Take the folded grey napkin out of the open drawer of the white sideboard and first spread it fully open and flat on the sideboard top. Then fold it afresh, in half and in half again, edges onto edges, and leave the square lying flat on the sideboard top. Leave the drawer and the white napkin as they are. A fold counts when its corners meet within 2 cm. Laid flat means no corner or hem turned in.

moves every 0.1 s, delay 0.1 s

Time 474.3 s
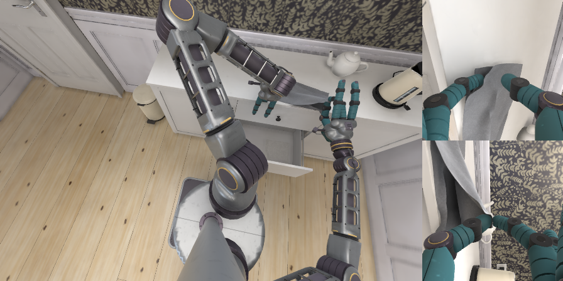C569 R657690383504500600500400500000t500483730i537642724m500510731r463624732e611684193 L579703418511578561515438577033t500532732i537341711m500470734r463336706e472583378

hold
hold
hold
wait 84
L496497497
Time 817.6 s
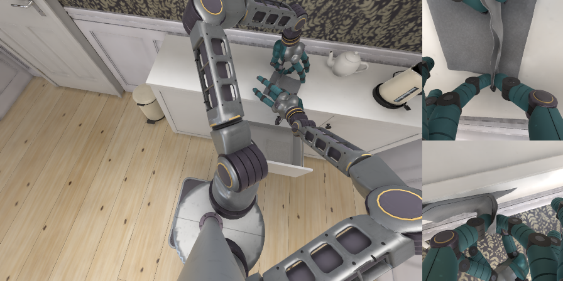C569 R598701411494538592404473505000t500487733i537624732m500514735r463634729e603599242 L610699445526596511412519544000t500516733i537376733m500489736r463376732e493581385

R522474486509501502500e518517473 L526472485502500501500t500481492m500530485
R524475486508502503500e516516475 L526473485501500501500t500479490m500533483
R525475485507502503500 L527474485501500501500t500477489m500536481
R524476485507502502500 L526475485500500502500
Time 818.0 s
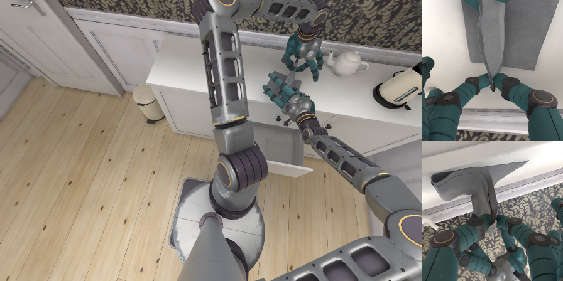C569 R608690406496527596405470505000t500487733i537624732m500514735r463634729e610602230 L621688440524596514411516544000t500516733i537376733m500489736r463376732e502573383

R521480487506502502500 L523478487
R516483491505501502500 L518482490t500479490i500501500m500533483
R510488494504501501500 L511488493501500500500t500482492m500529486r500501500
R506491495 L506491495t500487494i500503501m500522490r500503501
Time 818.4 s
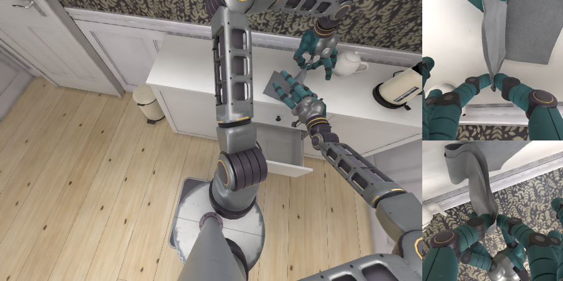C569 R618681401498519598406467505000t500487733i537624732m500514735r463634729e614605221 L631679435522597514411514544000t500516733i537376733m500489736r463376732e511569382

R502495497 L503494497t500488495i500501500m500521491r500501501
R500497499501500500500 Lm500519491
Lt500488495i500499499r500499500
Li500498499r500499499
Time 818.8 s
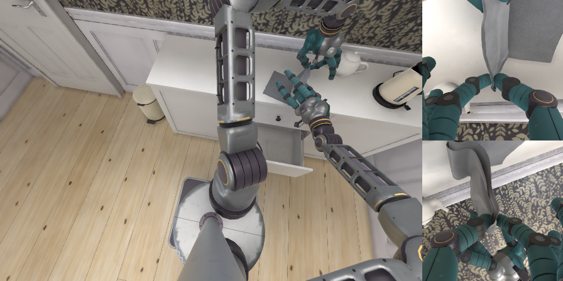C569 R620680400499518598406466505000t500487733i537624732m500514735r463634729e615606219 L634678434521597515411513544000t500516733i537378733m500489736r463377733e513568382

R499498499
hold
L499498499
hold
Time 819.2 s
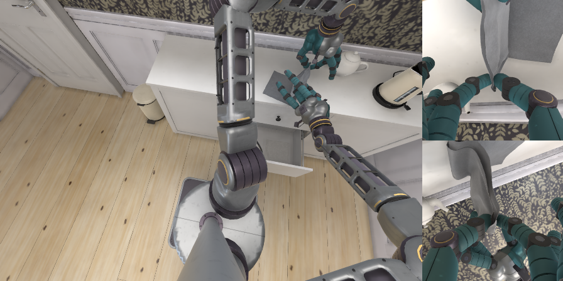C569 R620680400499517599406466505000t500487733i537624732m500514735r463634729e616606218 L634678434522596515411513544000t500516733i537377732m500489736r463376732e512568382

hold
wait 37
R495501501499500499500 L494501501
R490505503498499499500 L489505503500500499500
R484510507497498499500 L483511507t500487495m500521491
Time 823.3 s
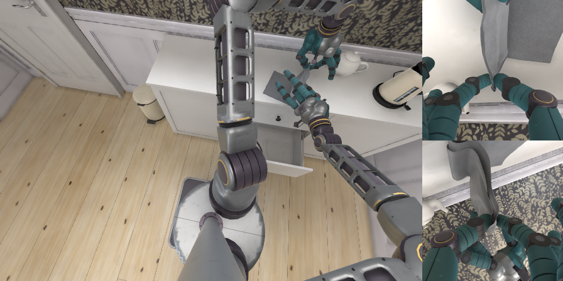C569 R619681400498518598406467505000t500487733i537624732m500514735r463634729e615606219 L632679435522596515411513544000t500516733i537376732m500489736r463376732e512568382

R481513508495498498500 L480514509499500498500t500488495m500520491
R480515509495498497500 L479516510
R480514510495498497500 L478516510499500499500t500486494i500499500m500523490
R480515509494498498500 L479515509499500499500t500487495i500501500m500521491r500501500
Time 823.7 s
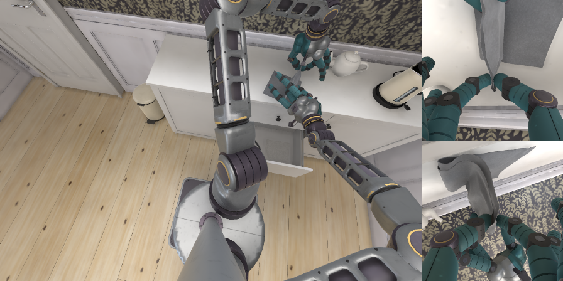C569 R612687404496524597405470503000t500487733i537624732m500514735r463634729e613605225 L625686438524596514411515544000t500516733i537376732m500489736r463376732e506571382

R481514509494498498500 L479516509499500499500t500486494i500501500m500523490
R481514509494499498500 L479516509t500484493i500500501m500526488r500499500
R481515509494499499500 L479517509500500499500t500486494i500499500m500523489r500500501
R481516508494500500500 L479517509499500499500t500487495i500501501m500521491r500501501
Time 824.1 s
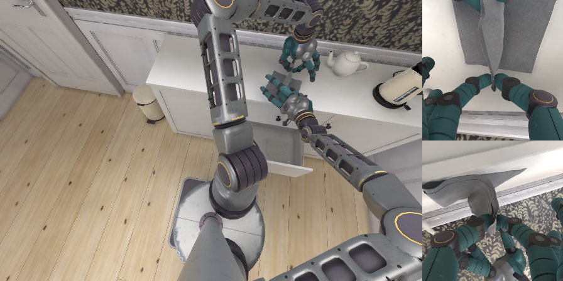C569 R604695408494532595404472503000t500487733i537624732m500514735r463634729e609603233 L616694442525596513412517544000t500516733i537376732m500489736r463376732e499576384

R481517508494500500500 L480517508t500488495i500501500m500519491r500501500
R480515509494500499500 L480517509499500500500t500486494m500523489
R481516508493500499500 L481516509499500500500t500487495m500521491
R484512507494500499500 L483513507499500499500t500486494m500523490
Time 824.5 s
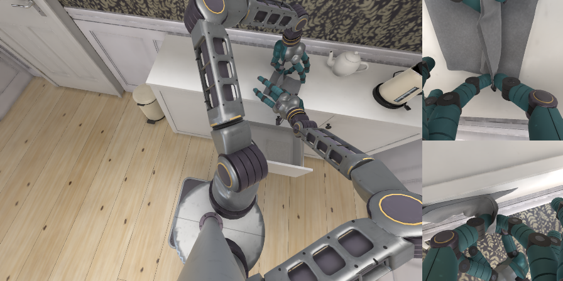C569 R596703412493540591404473505000t500487733i537624732m500514735r463634729e604601242 L608702446525596511412518544000t500516733i537377733m500489736r463377733e493581385

R487509506495500499500 L486510505499500499500t500484493m500526488r500499500
R490505504496500499500 L490506503t500482492i500499500m500529486
R493503502 L493503502t500484493m500526488
R496501500 Lt500482492m500529486
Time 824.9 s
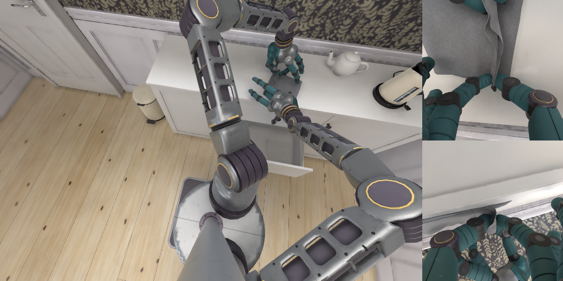C569 R591708415493546589404474506000t500487733i537624732m500514735r463634729e598599249 L604707449527596509412520544000t500516733i537376732m500489736r463376732e489586386

R498499499499500500500 L498499499t500487494i500503501m500522490r500503501
R498498499 Lt500488495i500502500m500519491r500502501
Li500501500r500501500
L499498499499500500500i500498499r500499500
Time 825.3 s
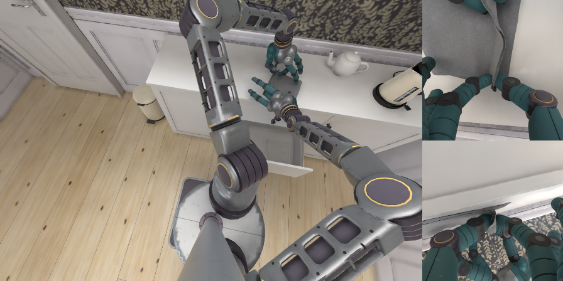C569 R591708415493547588404474506000t500487733i537624732m500514735r463634729e597598250 L603707449526596510412520544000t500516733i537378733m500489736r463378733e489586386

hold
hold
L499498499
Lr500500499
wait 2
Lr500499500
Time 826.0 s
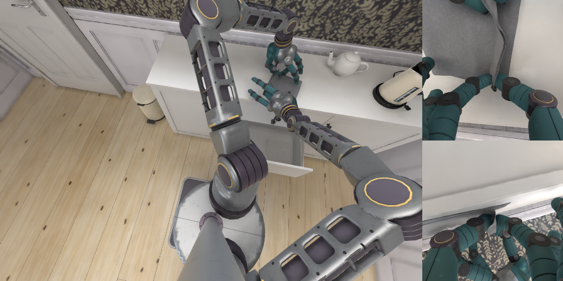C569 R591708415493547588404474506000t500487733i537624732m500514735r463634729e597598250 L603707449526596509412520543000t500516733i537377732m500489736r463377732e489587386

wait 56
R497498499t500520490i500502499m500469485r500504497 L497498501t500490496i500497499m500517492r500498499
R495498500t500505495i500515492m500486492r500518488 L495499502501500500500t500502498i500484492m500503496r500484492
R494497500t500483498i500522488m500511498r500528480 L494499502501500501500t500517499i500470483m500483498r500473484
R495497500t500474500i500529482m500524500r500525482 L495499501t500522500i500471482m500474499r500467479
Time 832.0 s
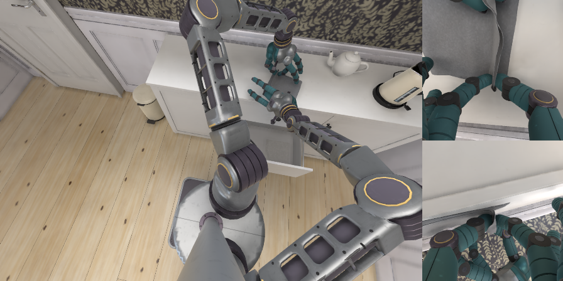C569 R590708415493547588404474506000t500486732i537628730m500514735r463634729e597597251 L602707449526596509412520543000t500516732i537372730m500489736r463372730e489587386

R496497499t500472501i500522485m500528502r500512490 L496498500t500522501i500479485m500473501r500475482
R496498499t500483501i500516488m500517502r500507493 L496498500501500501500t500513500i500486489m500485500r500486489e501506503
R495497499t500494500i500510492m500505500r500507494 L497497501m500495500
R495497499 L497498501501500501500
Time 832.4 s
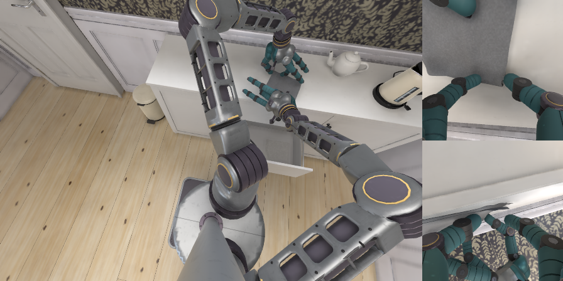C569 R589708415493547588404474506049t500460732i537658711m500538735r463658712e596596252 L601708450525596510412519544047t500539732i537340710m500463735r463338709e488587386

R495498499 L496498500r500499499
R496497500 L496498500501500502500
R496497500
R496497500 L497497500501500502500
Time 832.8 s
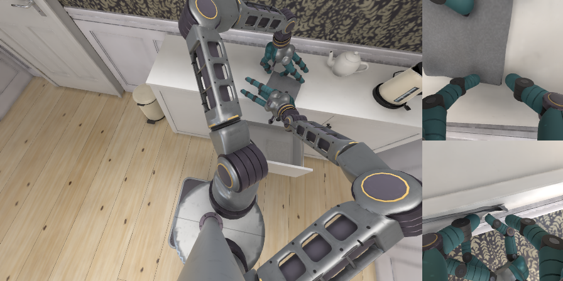C569 R587708415493547588404474506050t500459732i537664707m500538734r463664707e595595253 L599708451523597511412516544050t500541732i537336707m500462734r463336707e489586386

R495497499 L496497501501500503500
R495496499 L496497501501500503500
R496497499 L497497500502500503500
R496498500 L496497500
